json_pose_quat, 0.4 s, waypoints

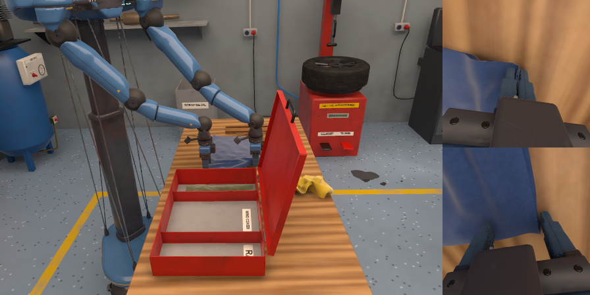R 418 176 14, -2 3 -100, 60 -80 -4, 70. L 588 338 14, -2 4 -100, 57 -82 -4, 7. Base. Camera 1438 -818 834, -61 65 -45, 75 66 -4
{"right": {"position": [0.418, 0.176, 0.014], "rotation": [0.020, -0.948, -0.317, 0.005], "gripper": 0.070}, "left": {"position": [0.588, 0.338, 0.014], "rotation": [0.022, -0.954, -0.300, 0.005], "gripper": 0.007}, "base": [0.000, 0.000, 0.000]}

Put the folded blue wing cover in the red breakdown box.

{"right": {"position": [0.420, 0.175, 0.009], "rotation": [0.021, -0.948, -0.318, 0.007], "gripper": 0.067}, "left": {"position": [0.587, 0.339, 0.010], "rotation": [0.023, -0.953, -0.301, 0.009], "gripper": 0.005}}
